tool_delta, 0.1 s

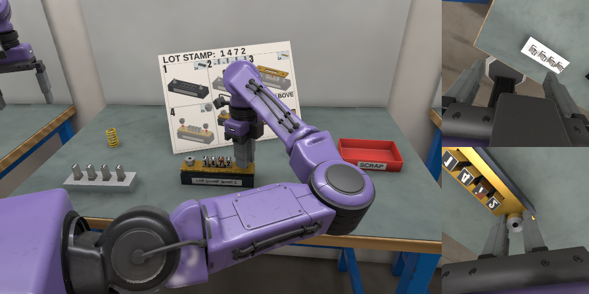R 36 451 681, 0 100 0, 62 0 78, 24. L -474 270 702, 0 100 0, 97 0 25, 94. Camera 519, -3 52 86, 100 5 0

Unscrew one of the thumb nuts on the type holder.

R500500500500500500514 L500500500
